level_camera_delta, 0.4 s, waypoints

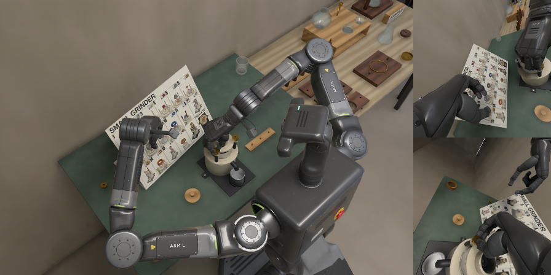R 25 1080 711, 0 100 0, -96 0 -28, 4, tips 16 39 122, 23 58 125, 6 57 124, -10 40 65, -21 39 58. L -176 986 678, 0 100 0, -9 0 -100, 26, tips 16 -27 124, 24 -67 126, 6 -68 125, -10 -40 66, -22 -39 60. Base. Camera 2078, -1 82 57, 100 1 0

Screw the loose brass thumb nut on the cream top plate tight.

R501506500500590499510t499492502i500501501m500504501r500500501l500500501 L501499499500500500501t500500500i500500500m500500500r500499500l500500500 B500500500
